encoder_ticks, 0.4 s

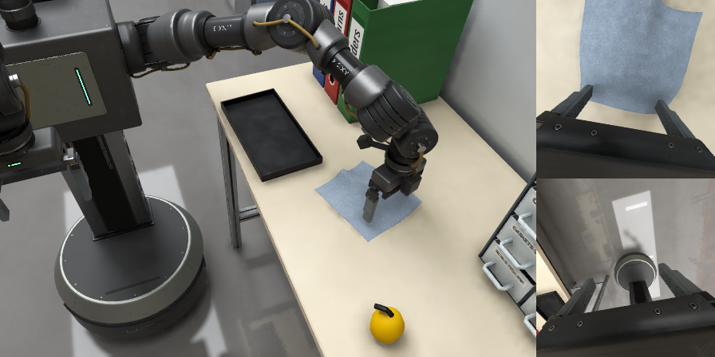R joints 149 -11 -135 78 -38 68 -172, 506 14 250, 0 0 -100, 0 -100 0, 110. L joints -57 138 15 55 -58 48 118, 550 638 33, 0 0 -100, -30 95 0, 110. Torso joints 590. Camera 1011 196 769, -62 22 -75, 34 94 0
3747,1917,507,2937,1613,2817,92,110,1400,3614,2219,2679,1388,2590,3393,110,590

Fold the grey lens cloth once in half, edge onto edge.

3747,1917,507,2938,1613,2816,92,110,1380,3600,2239,2692,1405,2562,3408,110,590
